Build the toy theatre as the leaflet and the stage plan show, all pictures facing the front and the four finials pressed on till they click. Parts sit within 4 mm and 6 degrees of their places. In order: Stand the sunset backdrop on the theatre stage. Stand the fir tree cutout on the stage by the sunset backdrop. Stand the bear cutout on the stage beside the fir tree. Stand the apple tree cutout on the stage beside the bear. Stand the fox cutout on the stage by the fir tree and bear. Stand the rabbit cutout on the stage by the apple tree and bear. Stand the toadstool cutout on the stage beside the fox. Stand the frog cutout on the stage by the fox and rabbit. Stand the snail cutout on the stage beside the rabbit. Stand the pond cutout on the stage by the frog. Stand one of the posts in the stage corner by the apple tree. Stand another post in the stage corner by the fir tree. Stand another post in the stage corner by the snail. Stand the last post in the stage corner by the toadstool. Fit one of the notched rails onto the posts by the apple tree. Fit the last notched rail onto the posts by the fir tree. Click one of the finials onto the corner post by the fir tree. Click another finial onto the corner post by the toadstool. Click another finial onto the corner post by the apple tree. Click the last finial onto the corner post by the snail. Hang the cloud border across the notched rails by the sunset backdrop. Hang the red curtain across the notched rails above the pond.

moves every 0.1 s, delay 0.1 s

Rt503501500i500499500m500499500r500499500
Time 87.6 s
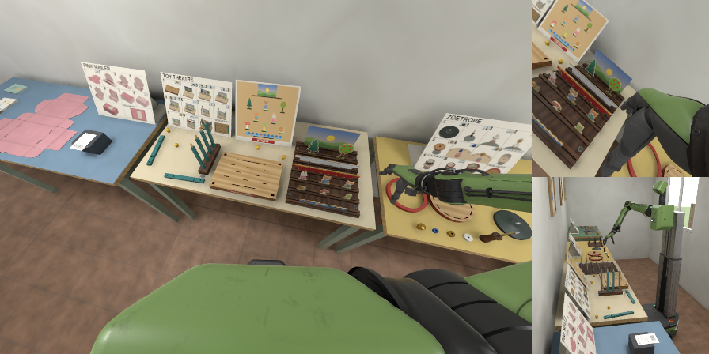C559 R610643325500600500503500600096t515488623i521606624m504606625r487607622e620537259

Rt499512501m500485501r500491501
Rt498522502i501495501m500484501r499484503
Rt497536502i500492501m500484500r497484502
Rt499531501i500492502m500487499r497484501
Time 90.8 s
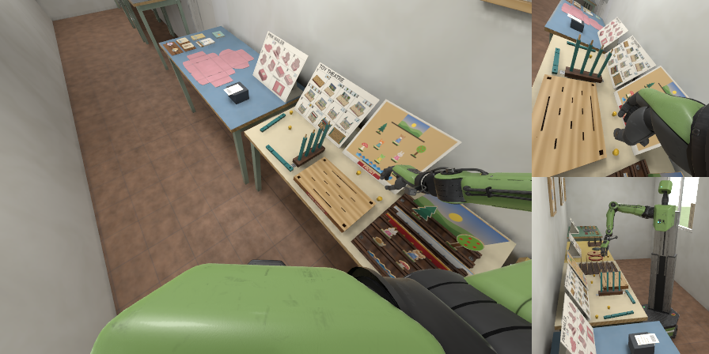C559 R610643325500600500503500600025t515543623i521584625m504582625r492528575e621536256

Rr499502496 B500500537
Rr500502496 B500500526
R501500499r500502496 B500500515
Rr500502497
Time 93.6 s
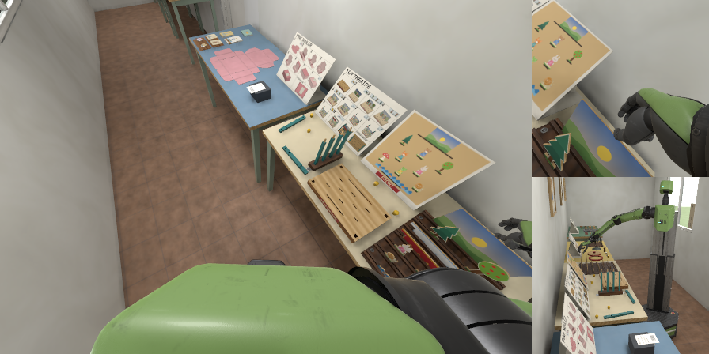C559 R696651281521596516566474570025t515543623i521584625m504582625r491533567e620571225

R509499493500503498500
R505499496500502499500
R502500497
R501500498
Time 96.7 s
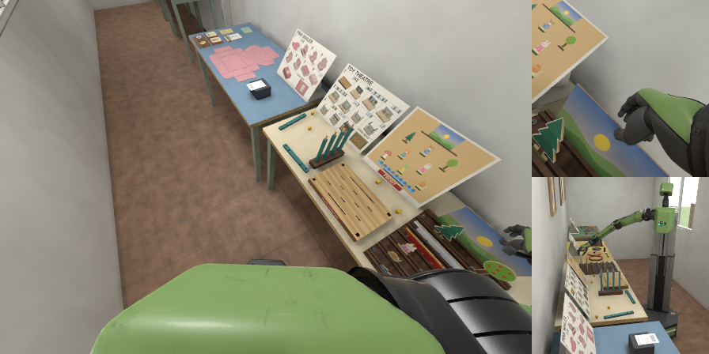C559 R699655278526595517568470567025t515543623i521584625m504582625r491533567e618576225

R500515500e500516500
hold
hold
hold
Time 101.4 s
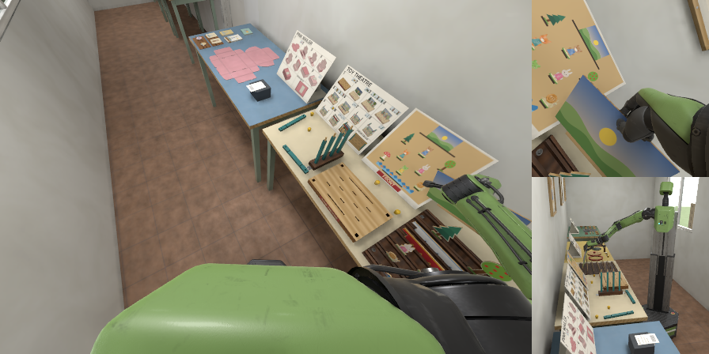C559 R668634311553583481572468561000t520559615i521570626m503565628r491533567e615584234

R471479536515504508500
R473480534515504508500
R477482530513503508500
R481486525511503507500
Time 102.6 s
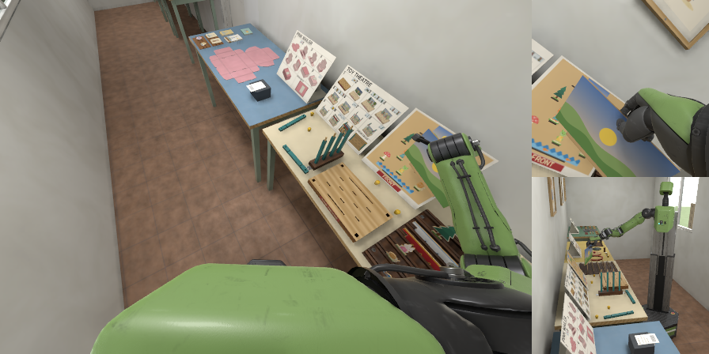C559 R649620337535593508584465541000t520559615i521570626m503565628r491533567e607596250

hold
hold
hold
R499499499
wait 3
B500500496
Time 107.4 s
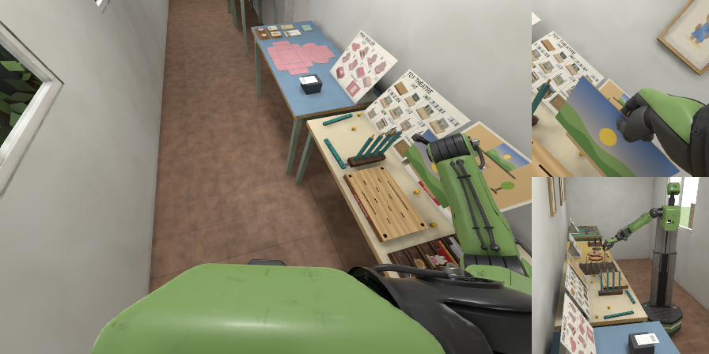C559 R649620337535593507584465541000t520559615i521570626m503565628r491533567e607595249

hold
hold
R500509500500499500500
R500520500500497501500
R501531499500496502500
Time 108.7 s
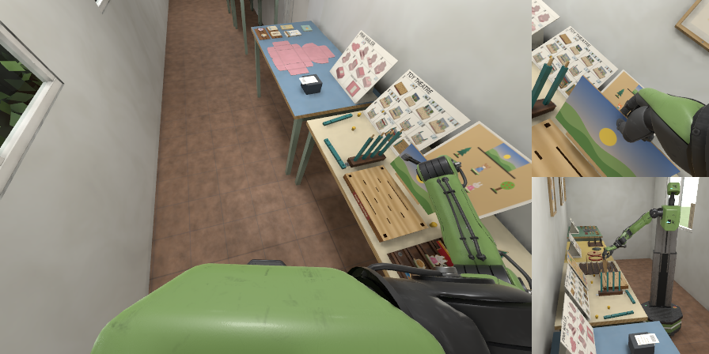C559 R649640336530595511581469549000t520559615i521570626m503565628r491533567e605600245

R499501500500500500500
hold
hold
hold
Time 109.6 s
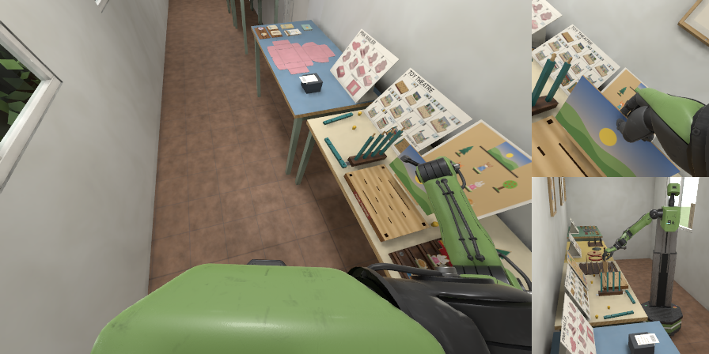C559 R649641336530595511581469549000t520559615i521570626m503565628r491533567e604601245

R499524501e500524500
R499518500e500520500
R499509500e501512500
hold
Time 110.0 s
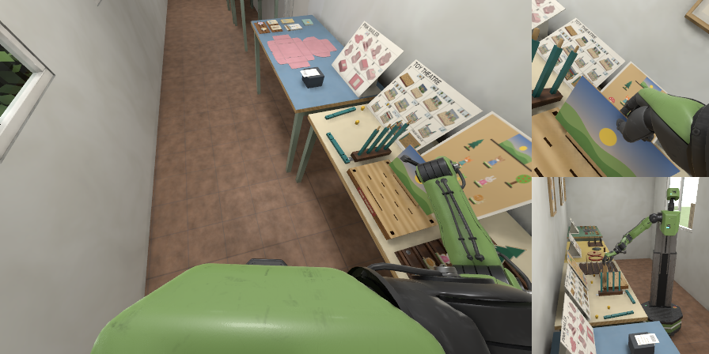C559 R649641336529595511581469550000t520559615i521570626m503565628r491533567e604601245

hold
hold
hold
R500501499
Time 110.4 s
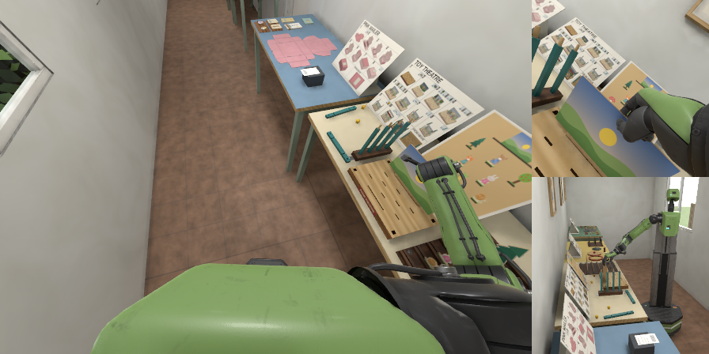C559 R649640336530595511581469549000t520559615i521570626m503565628r491533567e604600245

R501501498
hold
hold
hold
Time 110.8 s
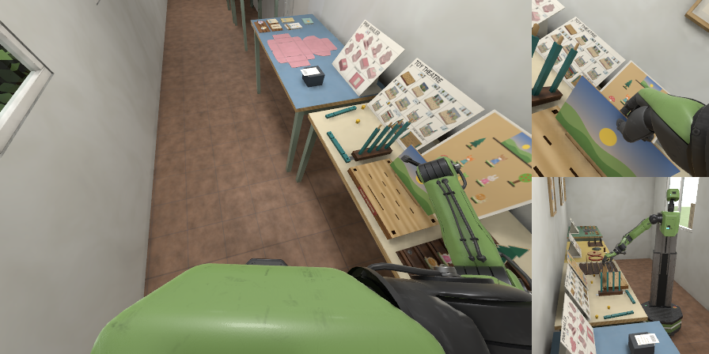C559 R649640336530595511581469549000t520559615i521570626m503565628r491533567e605600245

R500499500
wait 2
R500498499
R500497500
R500498500500500500500
R500500500
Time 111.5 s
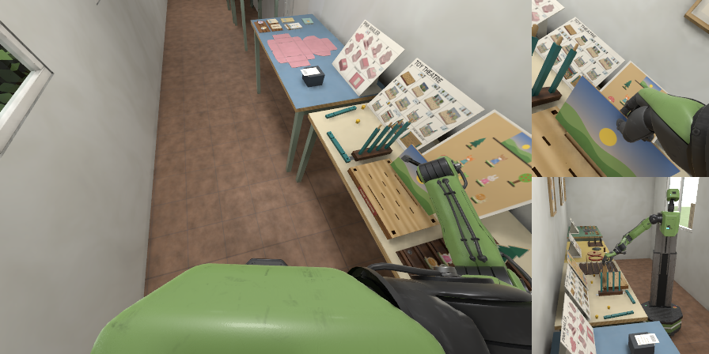C559 R650640336530595511581468549000t520559615i521570626m503565628r491533567e605600244

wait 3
R499499500
R499498500
R499499500
hold
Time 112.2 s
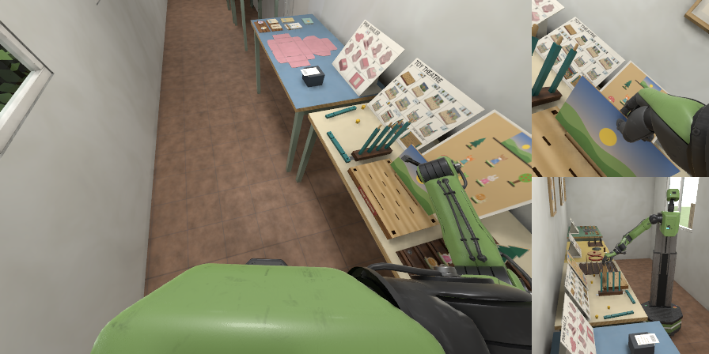C559 R650640336530595511581469549000t520559615i521570626m503565628r491533567e605600244

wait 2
R499500500
R499502500
R500505500e500505500
R500505500e500506500
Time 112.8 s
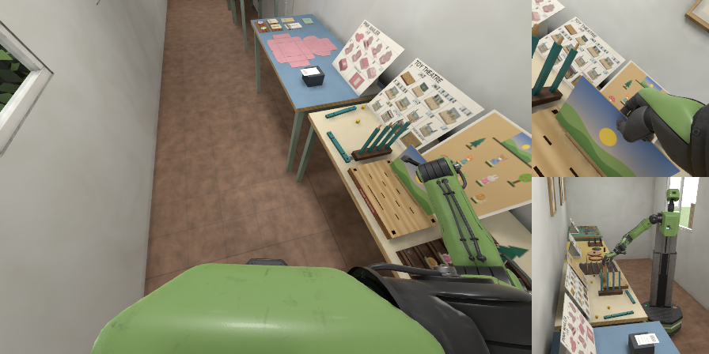C559 R649641335530595511581469549000t520559615i521570626m503565628r491533567e605600244

hold
hold
hold
hold
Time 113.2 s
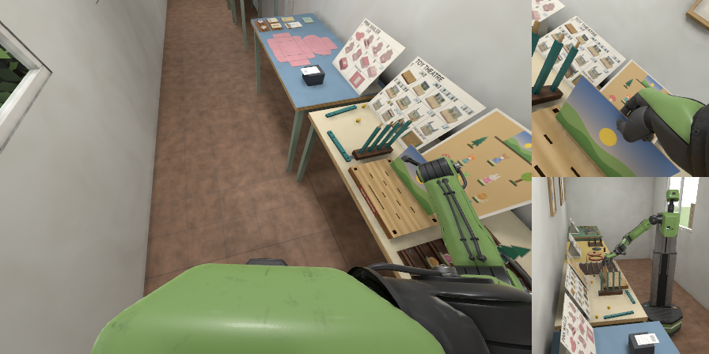C559 R649640336530595511581469549000t520559615i521570626m503565628r491533567e605600244

hold
R500501500
R500504500e500504500
R499506500e500507500
R499505500
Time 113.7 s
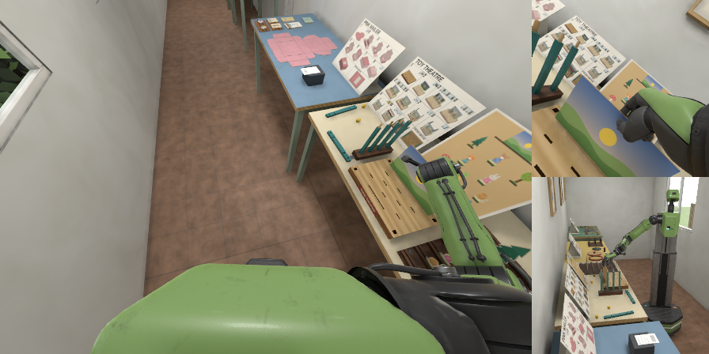C559 R650641336530595511581469549000t520559615i521570626m503565628r491533567e605600245

hold
hold
hold
Rt496485507i500507500m500507500
Rt494473510i500509500m500508500
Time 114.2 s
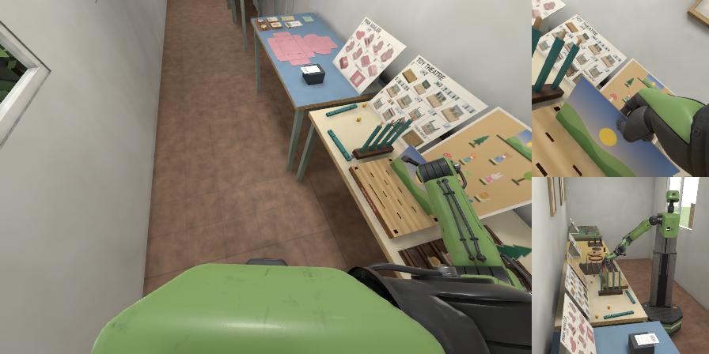C559 R650640336530595511581469549000t520559615i521570626m503565628r491533567e605600245

Rt493468511i500509500
Rt496481505i500506499m500506499
Rt500502499i500500499m501502498
Rt502512497
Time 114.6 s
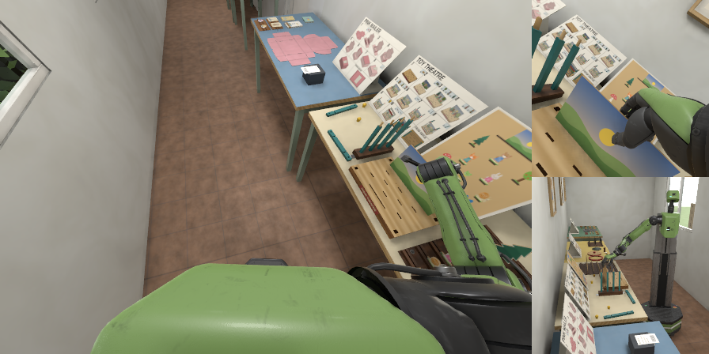C559 R649640336530595511581469549031t513530626i521580626m503573628r491533567e605600245

Rt502512498i500498500
Rm500500499
hold
hold
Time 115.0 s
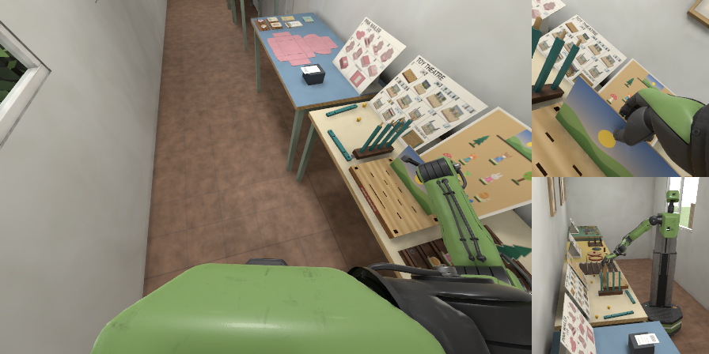C559 R649640336530595511581469549019t515542624i521578626m504574626r491533567e605600245

Rt503514494i500493500m500494500
Rt504518491i500493501m500494502
Rt504516491i500493500m500494501
Ri500492500m500493501
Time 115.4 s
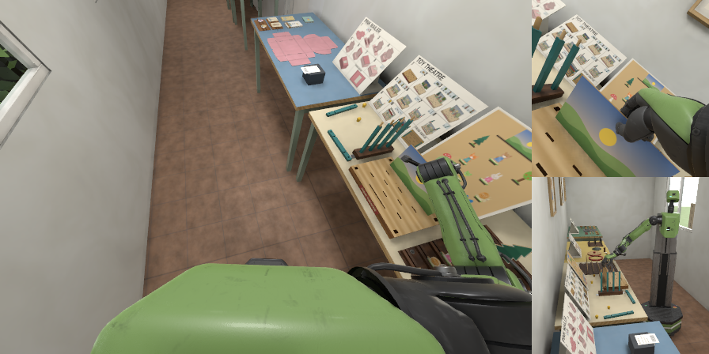C559 R649640336530595511581469549000t518556618i521573626m504569627r491533567e605600245

Rt502508494i500491499m500491499
Rt502511492
Rt502514489m500490498
Rt502517487
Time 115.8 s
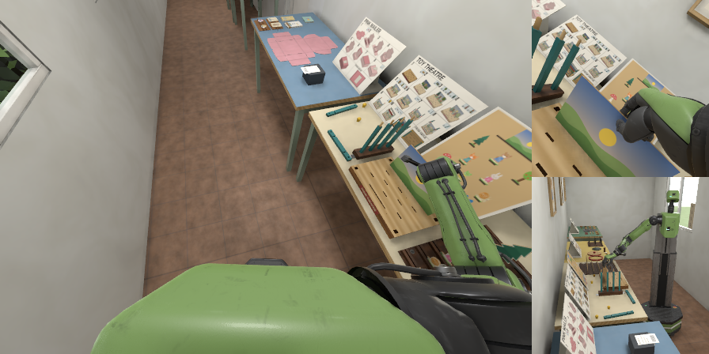C559 R650640336530595511581469549000t520558616i521571627m504565628r491533567e605600245

Rt501518486
Rt500517489i500492499
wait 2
Rt496483508i500504500m500508500
Rt494473510i500505499
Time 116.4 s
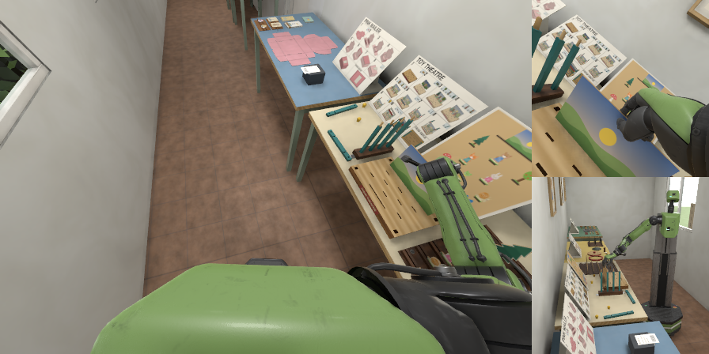C559 R650640336530595511581469549000t520560615i522572627m503566629r491533567e605600245

Rt494472510i500507499m500507499
Rt497484505i500503500m500504499
Rt500502500i499500500m501501498
Rt501509498
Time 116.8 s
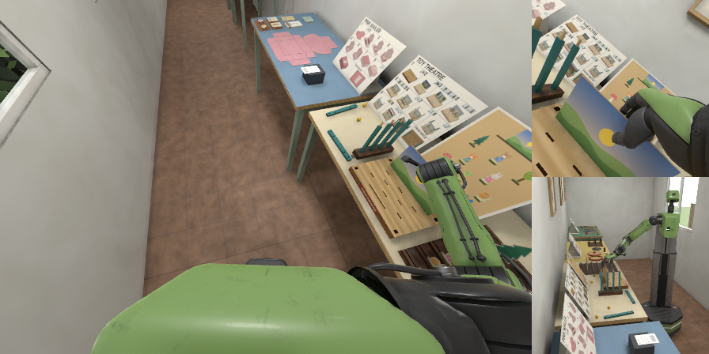C559 R649640336530595511581469549028t514533625i522578626m503573628r491533567e605600245

Ri500498499m501500498
Rt501505499
hold
hold
Rt504518491i500493501m499494502
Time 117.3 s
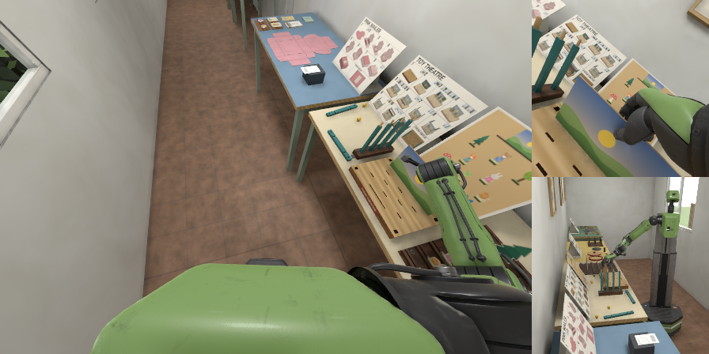C559 R649640336530595511581469549017t516543623i521576626m504573626r491533567e605600245

hold
Ri500492500m500493501
Rt502508495i500490499m500491499
Rt502510492i500489498m501490498
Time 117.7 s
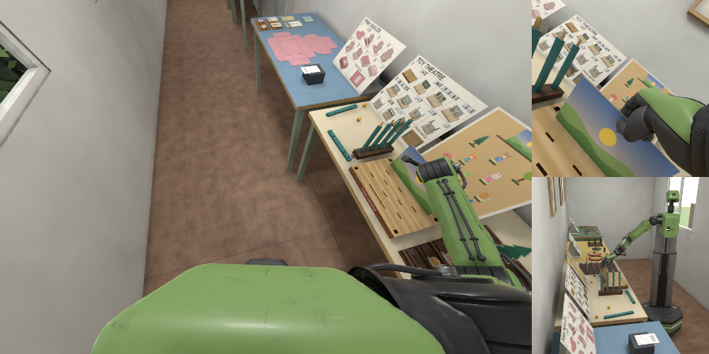C559 R649640336530595511581469549000t519557617i521572627m503568627r491533567e605600245

Rt502513490m500490498
Rt502517486m501489496
Rt502520485m500490497
Rt501519486
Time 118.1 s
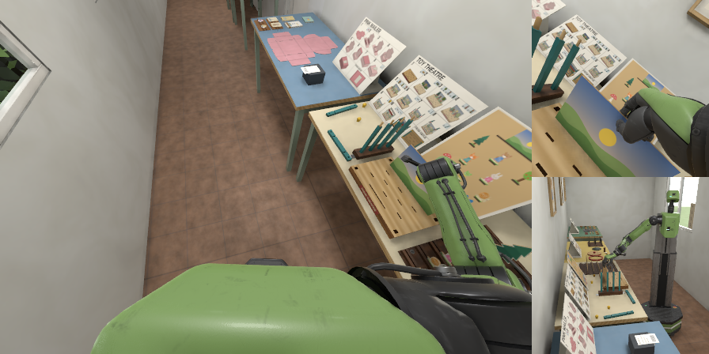C559 R649640336530595511581469549000t520557616i522570627m503564628r491533567e605600245

Rt501519487i499490498
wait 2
Rt496483508i501506500m500508500
Rt494472510i501509500
Rt494469510m500507499
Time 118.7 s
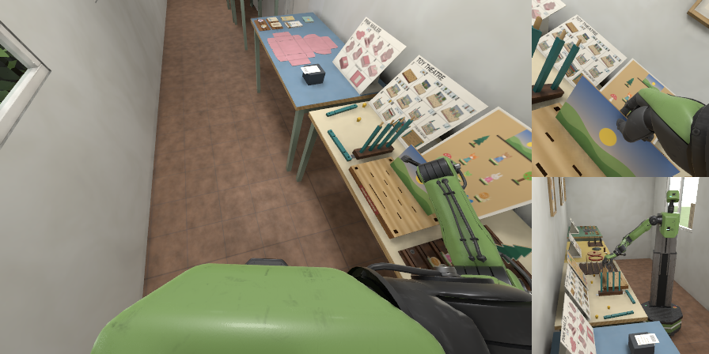C559 R650640336530595511581469549000t519558616i521572627m503565628r491533567e605600245

Rt497483505m500504499
Rt501503499i499499499m501501498
Rt502512498i499497499
hold
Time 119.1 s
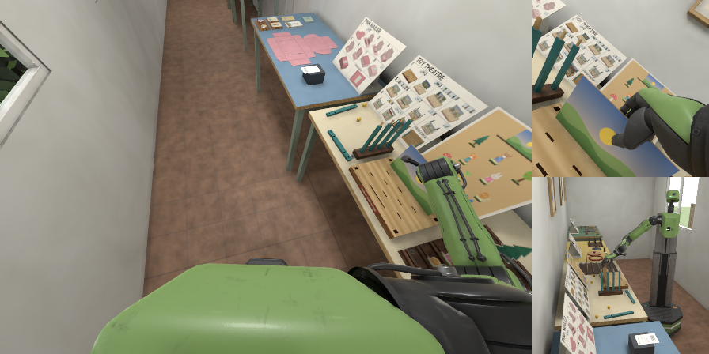C559 R649640336530595511581469549029t514532625i522579627m503573627r491533567e605600245

Rt501506499
hold
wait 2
R500498500
R500491500e500492500
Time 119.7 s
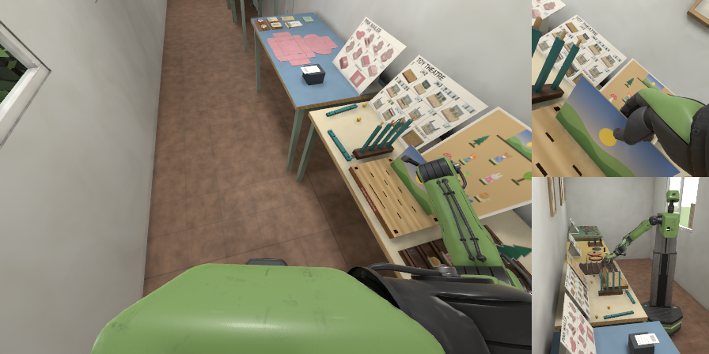C559 R649640336530595511581469549017t516543623i521577626m504573626r491533567e605600245

R500482500e500483500
R500475500e501476499
R500473499e501475499
R500474499e501476499
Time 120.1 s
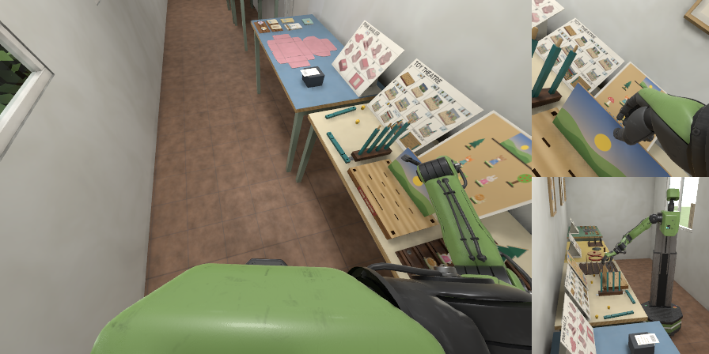C559 R649640336530595511581469549017t516543623i521577626m504573626r491533567e605600245

R500479499e500478500
R500487500e499484500
hold
hold
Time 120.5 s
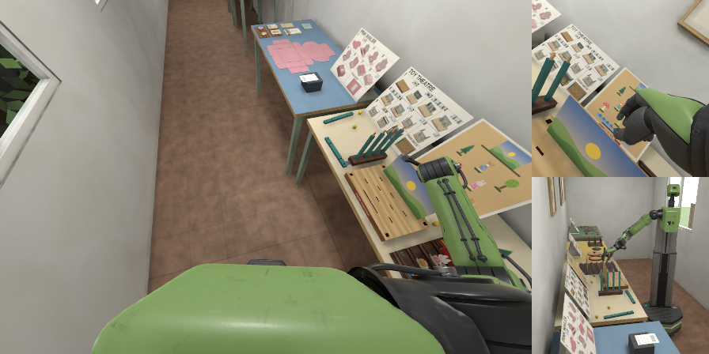C559 R650640336530595511581469549017t516543623i521577626m504573626r491533567e605600245

hold
hold
hold
R510503493500500499500
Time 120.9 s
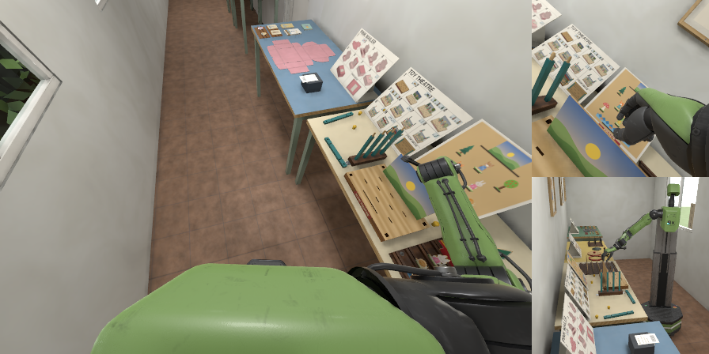C559 R650640336530595511581469549017t516543623i521577626m504573626r491533567e605600245

R522508486500500497500
R533514477500501497500
R539517471499501497500
R541518467499500497500
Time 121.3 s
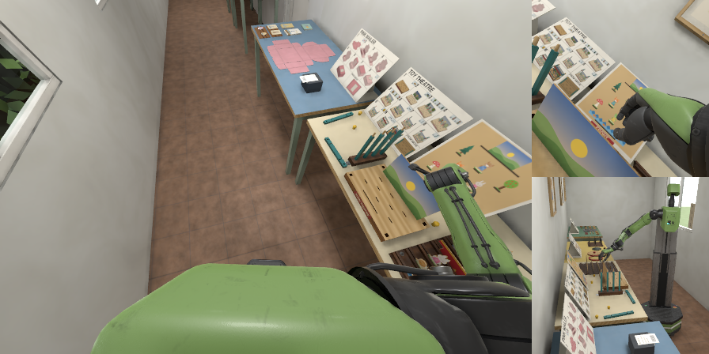C559 R660645329533594510580466549017t516543623i521577626m504573626r491533567e607597241

R541517465499500497500
R539515463
R538513461499500498500
R537512459
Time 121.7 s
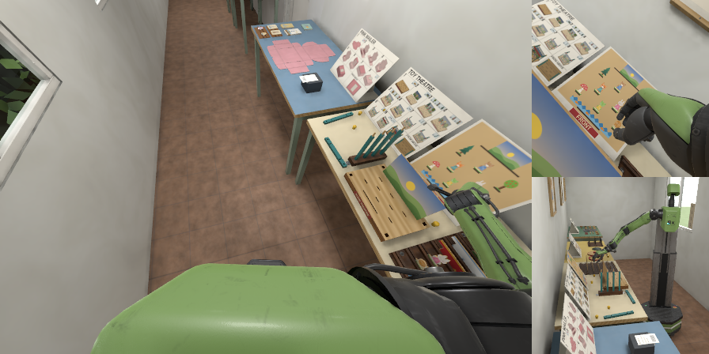C559 R676652314537593509579464549017t516543623i521577626m504573626r491533567e611592234

R536511457
R534509455
R532507453499499501500
R530505452
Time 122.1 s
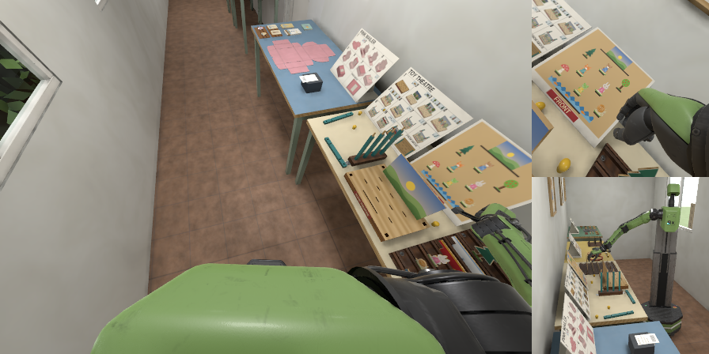C559 R691656296537593508579464550017t516543623i521577626m504573626r491533567e614586229

R528503452499500502500
R522503456499501502500
R516503462499501502500
R510502472500501502500
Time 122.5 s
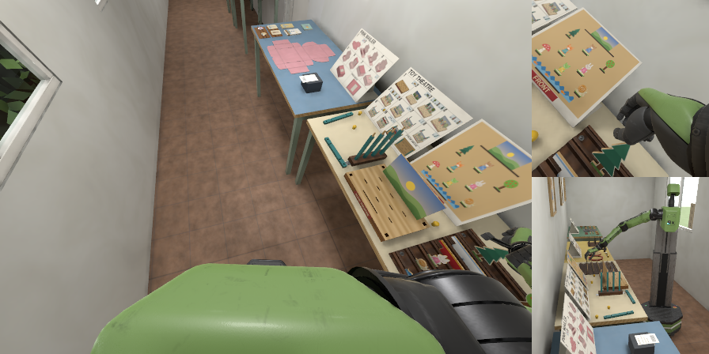C559 R701658277534594507580467551017t516543623i521577626m504573626r491533567e616582226

R506502480
R503501488
R501500493
R500499497500500500500
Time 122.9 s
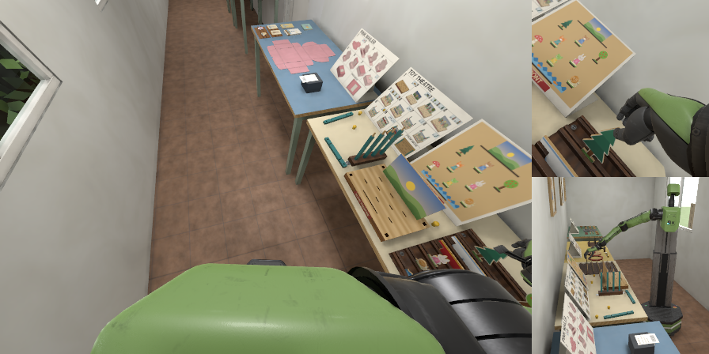C559 R704659269532594507581469550017t516543623i521577626m504573626r491533567e616581224

R500499498
R500500499500500500500
hold
hold
R499502500
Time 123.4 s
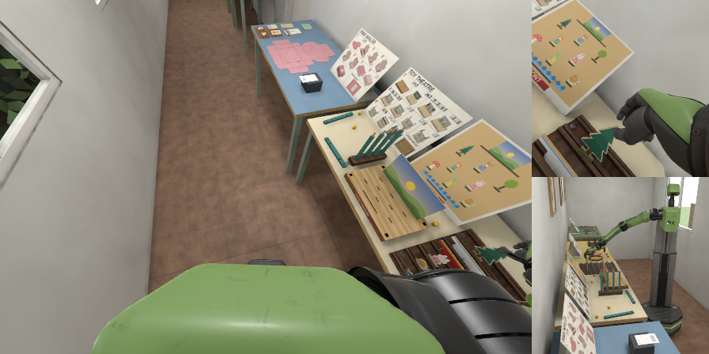C559 R704659268532594507581469550017t516543623i521577626m504573626r491533567e616581224

R499509500e500508500
R500517500e500517500
R500522500e500522500
R501521501e500522501
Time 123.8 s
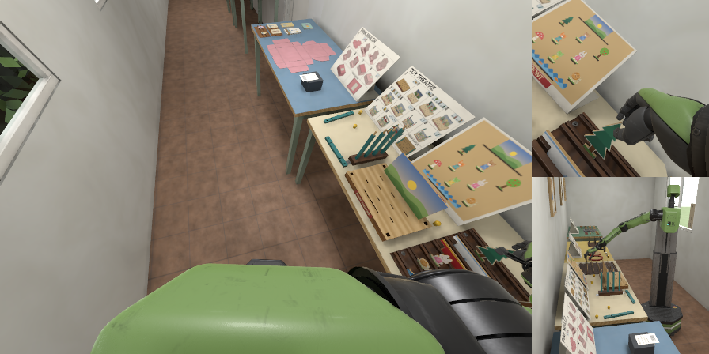C559 R704659268532594507581469550017t516543623i521577626m504573626r491533567e616581224

R500518500e501517499
R500509500
hold
hold
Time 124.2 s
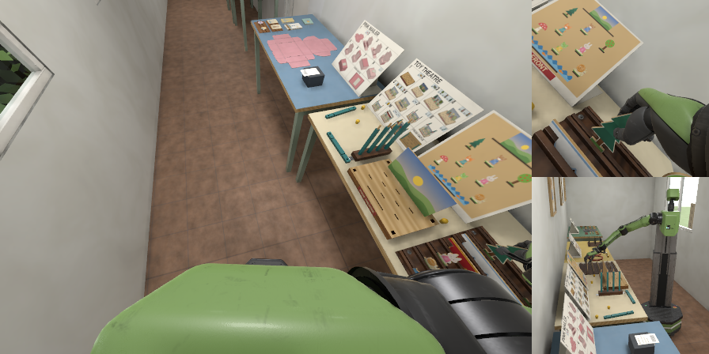C559 R704659268532595507581469550017t516543623i521577626m504573626r491533567e616581224

hold
hold
Rt501508497i500496500m500496500
Rt504518490i500493500m500493501
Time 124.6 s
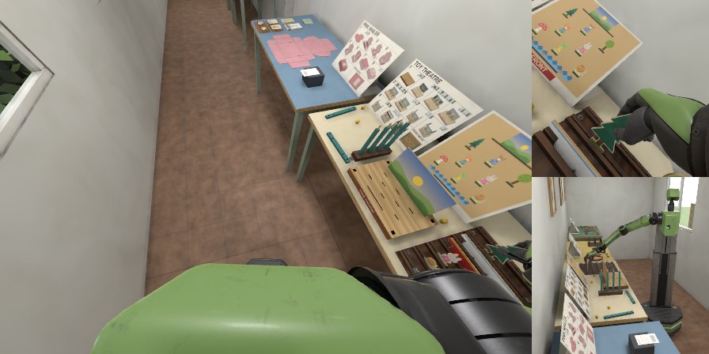C559 R704659268532594507581469550017t516543623i521576626m504573626r491533567e616581224

Ri500493500m500493501
Ri500492500m500492500
Rt501508496i500493500m500491499
Rt501510494i501493500m500491498
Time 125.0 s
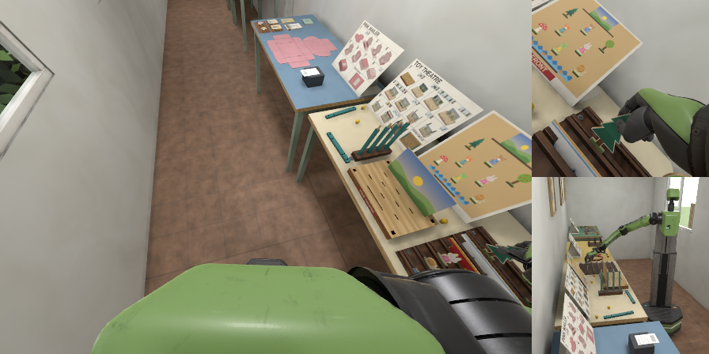C559 R704659268532594507581469550000t520557616i521571626m504566627r491533567e616581224

Rt501514492i501492500m500490498
Rt502517489i501491499m501490497
Rt501519488
hold
hold
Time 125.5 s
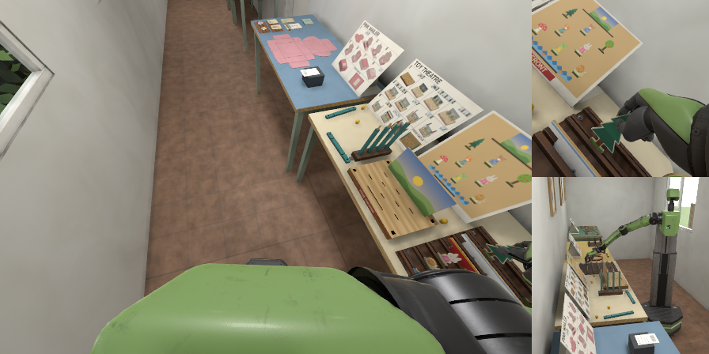C559 R704659268532594507581469550000t520559616i523572628m504565628r491533567e616581224

hold
R499498500
R500492500e500491499
R500483500e500483500
R499476500e500476500
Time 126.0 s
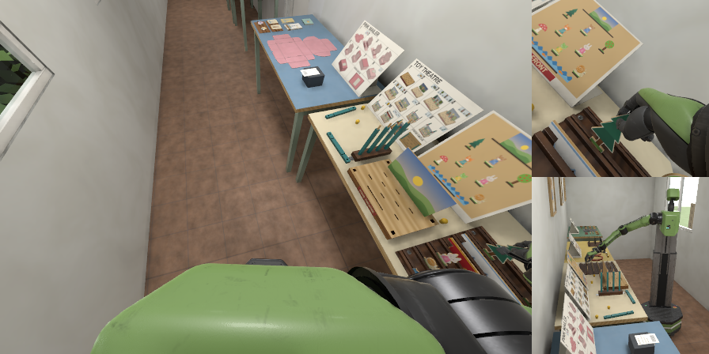C559 R704658268532595507581469550000t520559616i523572628m504565629r491533567e616580224

R498474500e501474499
R499478500e499479500
R500485499e499486501
hold
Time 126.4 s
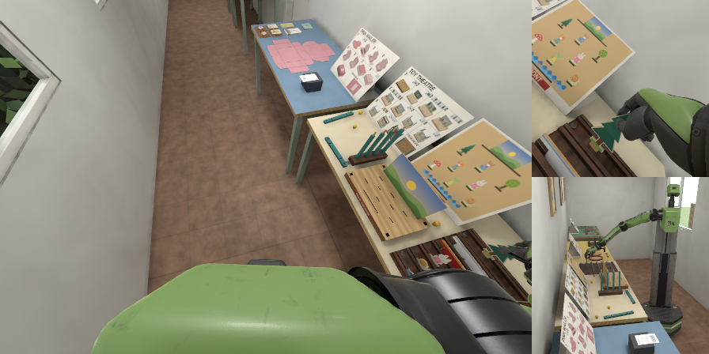C559 R704658268532594507581469550000t520560616i523572628m504565629r491533567e617580224

hold
R500500501
hold
hold
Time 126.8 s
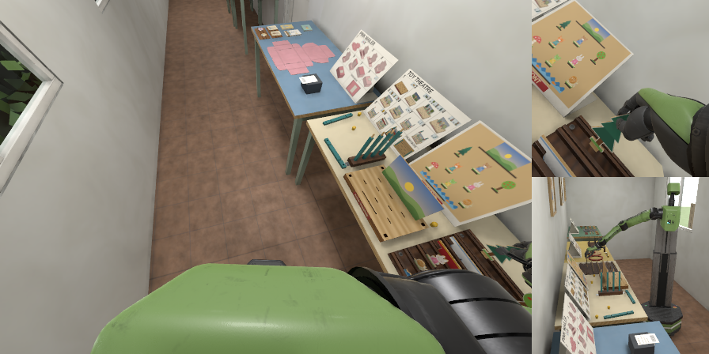C559 R704659268532595507581469550000t520560616i523572628m504565629r491533567e616581224

B500500502
B500500514
B500500532
R499500502 B500500550
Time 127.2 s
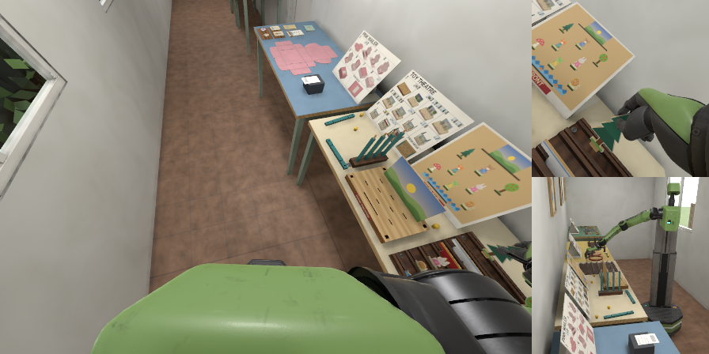C559 R704659269532594507581469550000t520560616i523572628m504565629r491533567e616581223

R498500503 B500500560
R498499503 B500500561
B500500553
R500499499 B500500538
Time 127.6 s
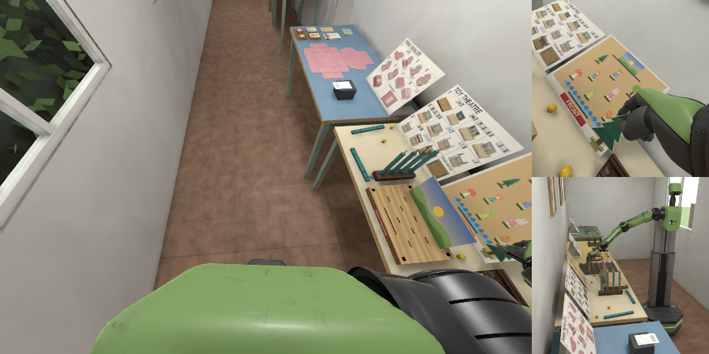C559 R704659269532594507581469550000t520560616i523572628m504565629r491533567e616581221

B500500518
R501500497
R501500497
hold
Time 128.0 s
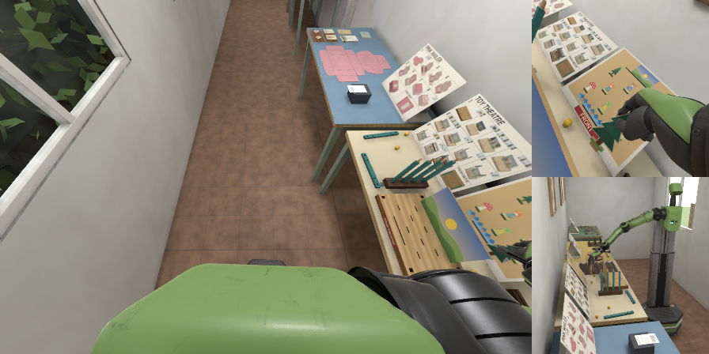C559 R704659268532594507581469550000t520560616i523572628m504565629r491533567e616581224

hold
hold
R497497512500500499500
R493493525501499498500
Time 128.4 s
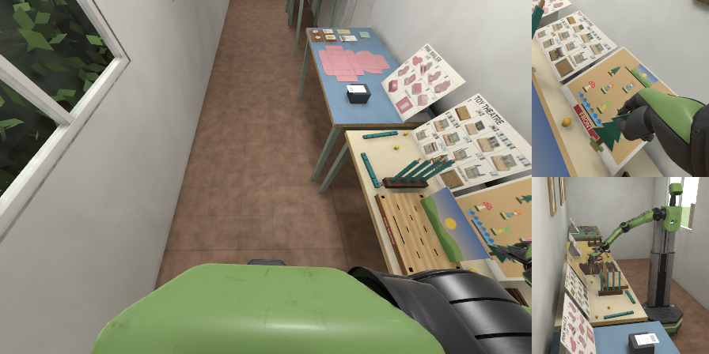C559 R704659268532594507581469550000t520560616i523572628m504565629r491533567e616581224

R489488538501499497500
R486485545501499496500
R483482549501500496500
R481480548502500496500
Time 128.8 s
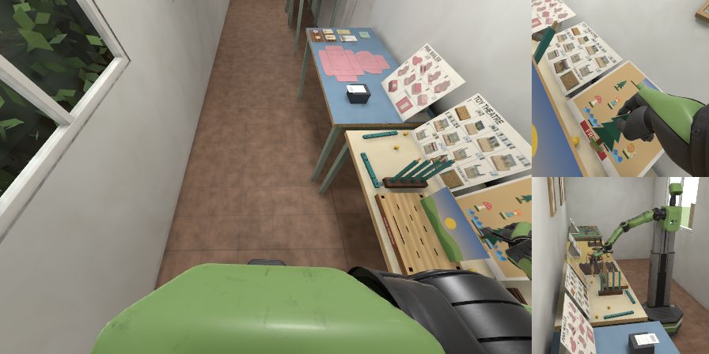C559 R699654285536593509579464551000t520560616i523572628m504565629r491533567e617580226

R480478546502499496500
R479477543503499497500
R476475542503500497500
R474474540503500497500
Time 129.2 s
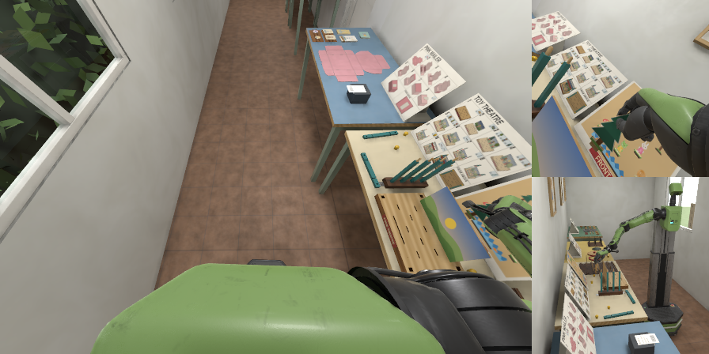C559 R691645304541590512576459549000t520560616i523572628m504565629r491533567e617579230

R472473538503500498500
R471472536504500498500
R469471534504500499500
R467472531504500499500
